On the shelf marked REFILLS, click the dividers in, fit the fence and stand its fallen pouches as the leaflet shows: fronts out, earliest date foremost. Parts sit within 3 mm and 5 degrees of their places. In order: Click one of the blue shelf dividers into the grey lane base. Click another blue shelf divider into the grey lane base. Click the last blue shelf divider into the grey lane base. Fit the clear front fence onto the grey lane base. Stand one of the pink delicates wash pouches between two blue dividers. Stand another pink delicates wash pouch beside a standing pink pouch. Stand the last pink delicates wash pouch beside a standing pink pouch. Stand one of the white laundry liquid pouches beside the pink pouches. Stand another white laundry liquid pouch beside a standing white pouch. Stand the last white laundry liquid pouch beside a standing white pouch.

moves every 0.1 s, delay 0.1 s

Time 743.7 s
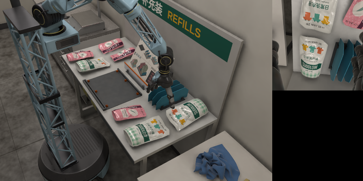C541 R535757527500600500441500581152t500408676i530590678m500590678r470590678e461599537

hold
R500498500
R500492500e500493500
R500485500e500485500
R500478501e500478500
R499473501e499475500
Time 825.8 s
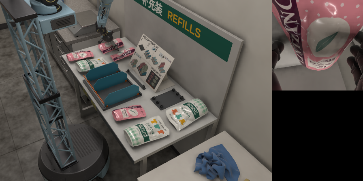C541 R444818777531585543445479581138t500418676i530579678m500579678r470580678e446657697

R500504499t500512500i500490500m500490500r500490500
Ri500490500m500489500r500490500
Rt500510501i500489500m500489500r500489500
Rt500508500i500489500m500489500r500489500
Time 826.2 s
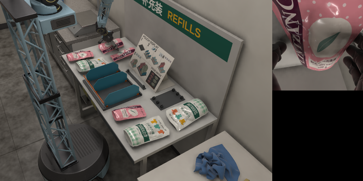C541 R444818777531585543445479581120t500425675i530569678m500569678r470569678e446657697

Rt500509500i500488500m500488500r500489500
Rt500510500i500488500m500488500r500489500
Rt500510500i500487500m500487500r500489500
Rt500511500i500487500m500487500r500489500
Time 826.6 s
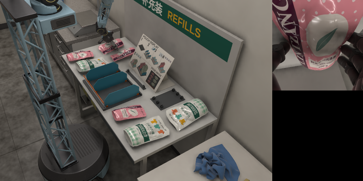C541 R444819777530585544445478580102t500432675i530557678m500557678r470556678e447658696

Rt500512500i500488500m500488500r500488500
Rt500513501i500489500m500489500r500490500
Rt500500501i500495500m500495500r500495500
Ri500495500m500495500r500495500
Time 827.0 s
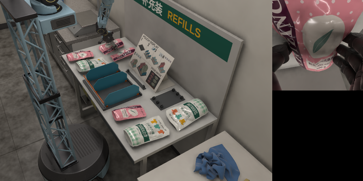C541 R444819777530585544445477580085t500439675i530547678m500547678r470546678e447658696

Ri500495500m500495500
R501501499
Ri500495500m500495500
Rm500495500
R500501499t500512500i500496499r500495499
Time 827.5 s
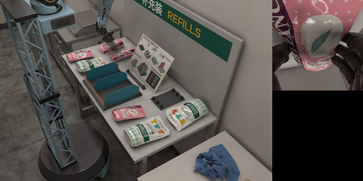C541 R444819777529585545445477580086t500436676i530545678m500545678r470544678e447658696

R500500499t500522499i500491498m500492499r500491498
Rt500529498i500487498m500488498r500487498
Rt500525497i500487498m500487498r500487498
R500499499t500523497i500485498m500485498r500486498
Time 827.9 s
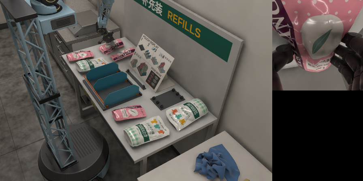C541 R444819777529585545445477580068t500450676i530540677m500541678r470538678e448658696

Rt500521496i500485498m500485498r500485498
R499498500t500519497i500486498m500486498r500486498
Rt500514498i500490499m500489499r500489499
Rt500509499i500493499m500492499r500492499
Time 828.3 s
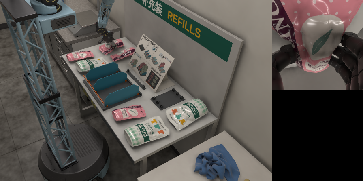C541 R444818777529584545445476580054t500457675i530532677m500534677r470532677e448658695

Rt500506500i500494500m500494500r500494500
Rt500504500i500495500m500495500r500495500
Rt500504500i500496500m500495500
Rt500504499m500495499r500495499
Ri500496499m500495499r500496499
Rt500505500m500496499e493494507
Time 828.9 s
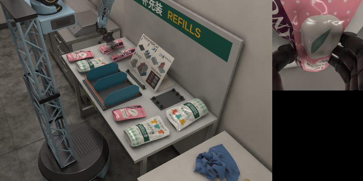C541 R444818777529584545445476580061t500451676i530534679m500535679r470533679e448658695

Ri500497499e483489515
Rt500505500e476486520
R500500499t500506500e474486520
Rt500509499i500494499m500494499r500495499e474488519
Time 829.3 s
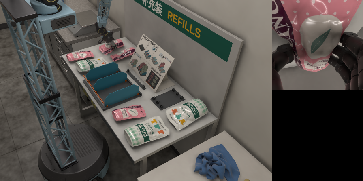C541 R444818777529584545445476580064t500449676i530535679m500536679r470533679e443655700

Rt500511499m500493499r500494499e473489518
Rt500512499i500493499e472491517
Rt500510499i500494499e472492516
Rt500508500i500495499m500494499e472494515
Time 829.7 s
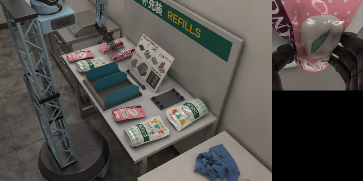C541 R444818777529584545445476580062t500450676i530534679m500535679r470533679e433651707

Rt500506500i500496499m500495499r500495499e472495514
Re472495513
Rt500506499r500496499e472497512
Rt500506499i500496499m500496499e473498511
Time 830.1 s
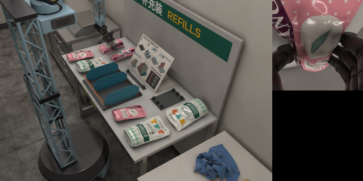C541 R444818777529584545445476580063t500450676i530534679m500535679r470533679e422648713

Rt500505499e473499510
Rt500506500e474500509
Rt500508500i500495499m500494499r500495499e474500508
Rt500511499i500494499m500493499r500494499e475502507
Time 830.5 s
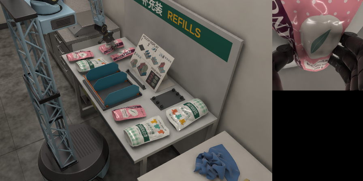C541 R444818777529584545445476580065t500448676i530534679m500536679r470533679e413648717

Rt500512499i500493499m500492499r500493499e475501506
Re475503506
Rt500509499i500495499m500494499r500494499e476503505
Rt500507499i500496499m500495499r500495499e477504504
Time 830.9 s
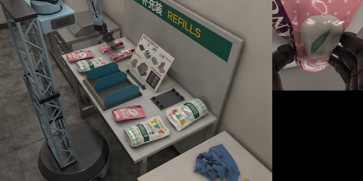C541 R444818777529584545445476580061t500450676i530533679m500535679r470532679e403649719

Rt500506500m500496499r500496499e477504504
Rt500506500i500497499e477505503
R500498499t500505500e480502503
R499494499r500496499e485498503
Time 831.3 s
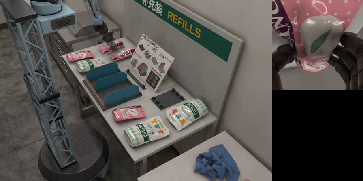C541 R444818777529584545445476580063t500449676i530534679m500536679r470533679e394650721

R498489496e490490503
R497480496t500510499i500494499m500494499r500495499
R496471496500503501500t500512499i500493499m500493499r500494499
R495466495498508503500t500514499m500492499r500493499
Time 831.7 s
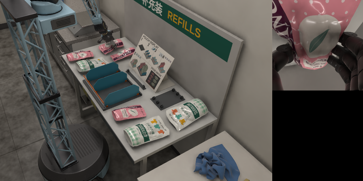C541 R443814776529584545445476580064t500448676i530534679m500536679r470532679e390647722

R495465495496516507500t500512499m500493499r500494499
R496471497494525512500t500510499i500496499m500495499r500496499
R498478498494531515500t500508499i500497499m500496499r500497499
R498483498495534516500t500507499i500498499m500497499
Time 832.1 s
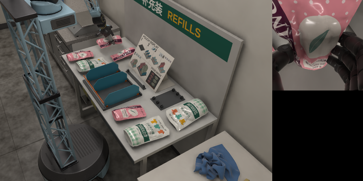C541 R441802774529589536465475590061t500450676i530532679m500534679r470531678e390632723

R498485498497534516500t500506499r500497499
R497486498498533516500r500497499
R497488496500533517500i500497499
R497489496503533516500t500508499
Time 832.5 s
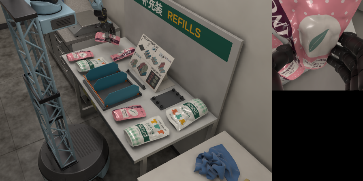C541 R440797772522595520515476596064t500448676i530533678m500535678r470532678e396624722

R498491495505534516500t500511499i500495499m500494499r500496499
R497492494506533515500t500512499r500495499
R497493494508533514500
R497496492510533513500t500510499
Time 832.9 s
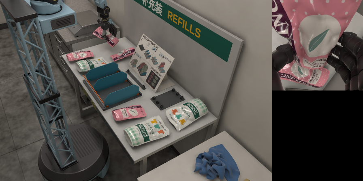C541 R439794771510598519561479576063t500449676i530533678m500535678r470531678e409619719

R497498492512533511500t500509499i500496499m500495499r500496499
R497498492513533510500t500507499i500497499m500496499r500497499e568504469
R495499492515533509500e562511469
R495500494517532506500t500506500r500498500e557518468
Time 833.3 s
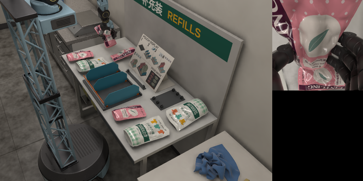C541 R437793768508595530591481536062t500449676i530533678m500535678r470531678e431618710

R494501495518532504500
R495503494517533503500t500509499r500497499
R495503495518533501500t500512499i500495499m500494499r500495499
R495505496518532498500t500515499i500494499m500493499r500494499
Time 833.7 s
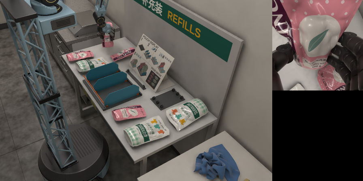C541 R436794766520587545598484488064t500448676i530533678m500535678r470532678e450627698

R494506497518532495500t500513499
R494507498517532493500t500510499i500495499m500494499r500496499
R494508498517532491500t500508499i500497499m500495499r500497499
R495508499517532489500t500507499m500496499
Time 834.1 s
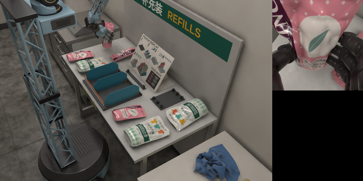C541 R435796765546574549581488443060t500451676i530532679m500534678r470530678e452646695

R494510498517527486500t500506499r500498499
R495513497519517483500i500497499m500497499r500498500
R495515496517508484500t500506499
R497514497513501487500r500498500
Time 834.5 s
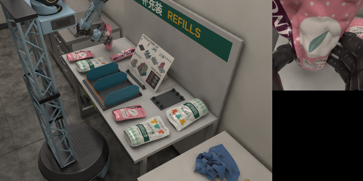C541 R434800765573554542553493415063t500449676i530533679m500535678r470531678e439667699

R498511498507499492500t500508499m500495499r500497499e476523503
R499511499t500510499i500495499m500494499r500496499e481511505
R499507499t500511499r500495499e487504505
hold
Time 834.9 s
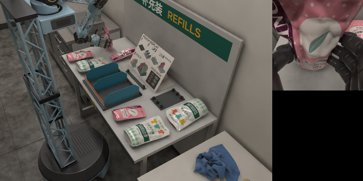C541 R434805764580540546551497414064t500449676i530533678m500535678r470531678e429678700

R499499499501500500500t500509499i500496499r500496499
Rt500507500r500497500
Rm500495500r500498500
Rt500506500i500497500m500496500
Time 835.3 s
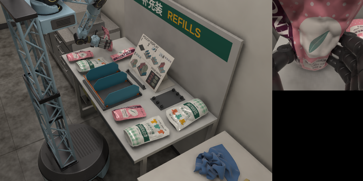C541 R433805764580539546551497414062t500450676i530533678m500535678r470531678e428678701

R500500500t500506500
R497500497t500498502i500507502m500505502r500508502
R493500495t500478504i500531504m500530504r500527504
R489500493t500464501i500550500m500549500r500548502e494499504
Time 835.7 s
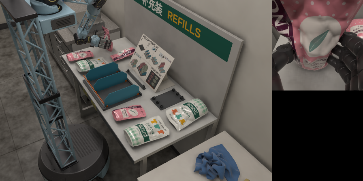C541 R433806764580539546551497414068t500447677i530536680m500538680r470533679e428678701

R489500493t500469498i500542496m500541497r500548497e490497507
R492500496t500481497i500525495m500524495e488495508
R496499499t500489497i500511497m500510497r500514497e490494507
Rt500493498r500505499e493496505
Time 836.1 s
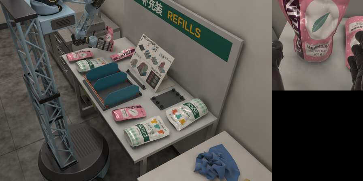C541 R429806761579539547552498414150t500413678i530585679m500585680r470586680e424677703

R499499500t500497498
R499499501
hold
R500500501t500499500
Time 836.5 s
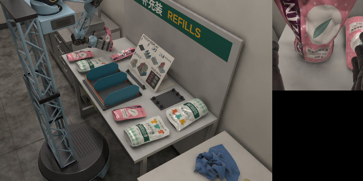C541 R428805762580539547551497414152t500408676i530590678m500590678r470591678e423676705

R500500501
R499500501
R498500501
R497499500t500501500
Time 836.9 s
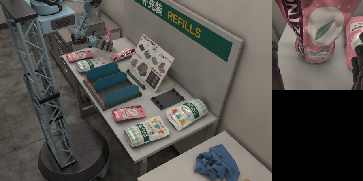C541 R428805762580539546551497414152t500406676i530590678m500590678r470591678e422676705

R495498497
R491497494
R488495491
R483491489
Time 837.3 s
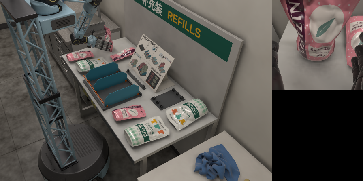C541 R426805761580539546551497414152t500408676i530590678m500590678r470591678e422676705

R479486487
R478483486
R481482487
R486486491
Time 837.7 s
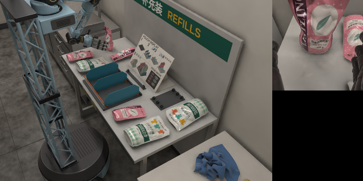C541 R418800756579539547552497414152t500407676i530590678m500590678r470591678e421674707

R490491494
hold
R498499499
hold
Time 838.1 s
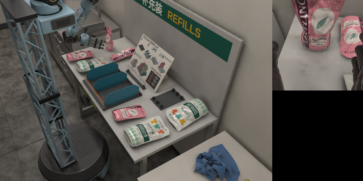C541 R413796754579539547551497414152t500407676i530590678m500590678r470591678e420672708

hold
hold
hold
hold
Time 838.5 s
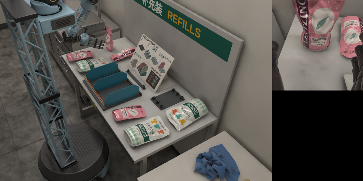C541 R413796754580539546551497414152t500407676i530590678m500590678r470591678e420672708

hold
hold
hold
hold
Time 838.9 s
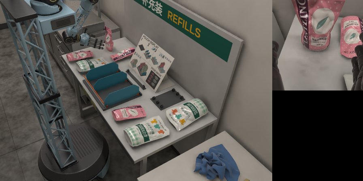C541 R413796754580539546551497414152t500407676i530590678m500590678r470591678e420672708

Ri500503499r500502499
Ri500512494r500512494
Ri500520490r500517491
Ri500526484r500525485
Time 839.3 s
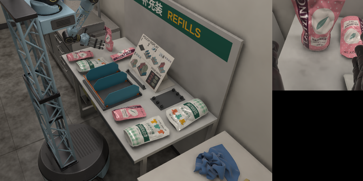C541 R413796754580539546551497414152t500408676i530594677m500590678r470594677e420672708

Ri500520486r500517489
Ri500512491r500515489
Ri500507494r500509492
hold
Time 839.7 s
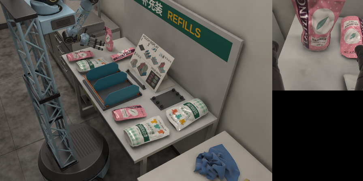C541 R413796754580539546551497414152t500407676i530621660m500590678r470619662e420672708

Ri500502498r500502498
R501497500499498501500t500504500m500497500
R502494500498496502500t500507500m500493500
R504486501497491504500t500510500m500491500
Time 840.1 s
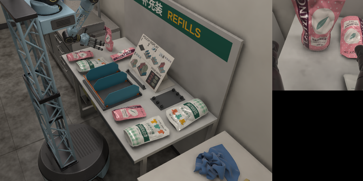C541 R413796754579539547552497415152t500409676i530624657m500589678r470621660e421671708

R505478502496486507500t500510500m500490500
R506471503493481508500t500510500m500490500
R508468502491479508500t500508499m500490499
R509467502490478508500t500506499m500490499
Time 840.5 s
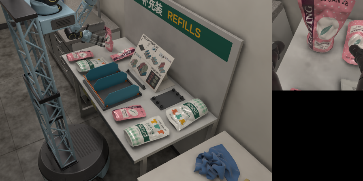C541 R415788755566548557567497425132t500421676i530624657m500576679r470622659e430656708

R510467502489477507500t500506500m500490500e537434485
R509467503488477506500t500507500m500490500e535433481
R509468504487476505500t500508500m500489500e526431481
R509468506486475504500t500509500m500489500e515428483
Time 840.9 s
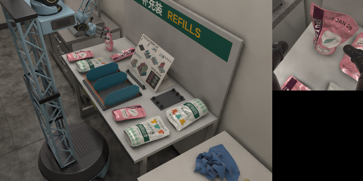C541 R418776756542562566586495450111t500428676i530624657m500563678r470622659e443630703

R510473507484474503500t500509500m500489500
R512477508483474502500t500508500m500489500
R515482510481475501500t500508500m500489500
R516486512480476499500t500509500m500488500
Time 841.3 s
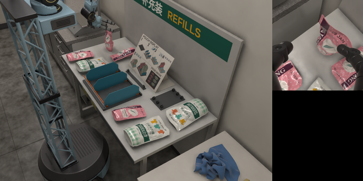C541 R421765758517577562598492484088t500438676i530625657m500549678r470622659e446604697

R516489514480477498500t500509500m500488500
R515492514479478498500t500509500m500495500
R517494514478479497500t500510500m500495500
R518496515477480496500t500511500
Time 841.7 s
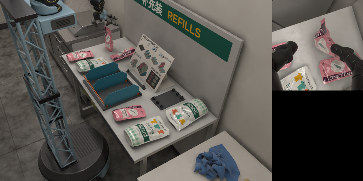C541 R427761763501591542598491518066t500448676i530625657m500537678r470622659e437589698

R517498516476481496500t500511500
R517505516477484495500t500503500
R519515515481488495500t500505499i500497502m500489498r500501499
R514530511488492496500t500502500i500501500m500499500r500502498
